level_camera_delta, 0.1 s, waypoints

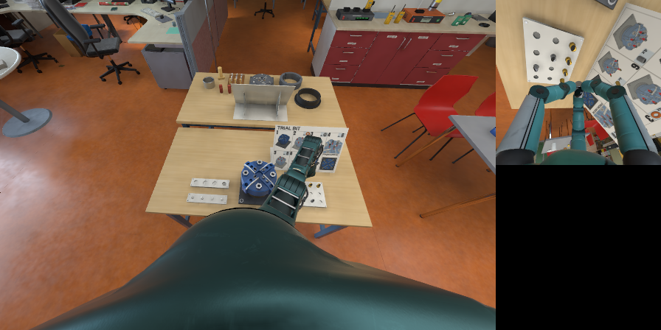R 292 762 420, 22 94 27, 23 -32 92, 11, tips 0 -13 152, 12 7 152, -12 7 152. Camera 960, 0 85 53, 100 0 0

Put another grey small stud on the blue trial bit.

R489493515507518500489t500509496i488491492m512493493
